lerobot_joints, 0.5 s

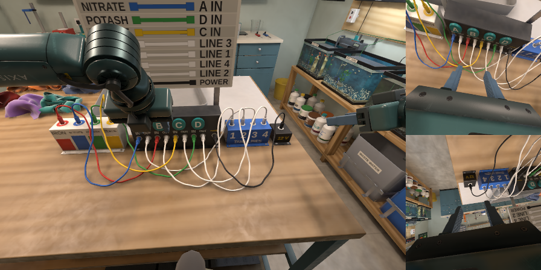R joints 115 96 -103 126 -101 51 20, 462 -366 1058, 76 20 -62, -26 97 -1, 50. L joints 113 34 -96 118 -99 84 -95, 458 92 1054, 49 0 -87, 0 -100 0, 49. Torso joints 361. Base. Camera 115 -5 1301, 78 -4 -62, -6 -100 0
{"right_j1.pos": 114.7, "right_j2.pos": 96.0, "right_j3.pos": -102.7, "right_j4.pos": 125.7, "right_j5.pos": -101.1, "right_j6.pos": 51.3, "right_j7.pos": 19.8, "right_grip.pos": 45, "left_j1.pos": 113.0, "left_j2.pos": 34.4, "left_j3.pos": -95.5, "left_j4.pos": 118.1, "left_j5.pos": -99.1, "left_j6.pos": 84.3, "left_j7.pos": -95.4, "left_grip.pos": 45, "t1.pos": 361.3, "forward.pos": 0.0, "left.pos": 0.0, "turn_left.pos": 0.0}

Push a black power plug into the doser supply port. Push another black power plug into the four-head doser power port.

{"right_j1.pos": 120.2, "right_j2.pos": 101.5, "right_j3.pos": -103.5, "right_j4.pos": 128.6, "right_j5.pos": -97.7, "right_j6.pos": 55.8, "right_j7.pos": 16.0, "right_grip.pos": 48, "left_j1.pos": 115.8, "left_j2.pos": 49.3, "left_j3.pos": -94.9, "left_j4.pos": 127.4, "left_j5.pos": -96.8, "left_j6.pos": 85.6, "left_j7.pos": -101.6, "left_grip.pos": 49, "t1.pos": 361.0, "forward.pos": 0.0, "left.pos": 0.2, "turn_left.pos": 0.0}
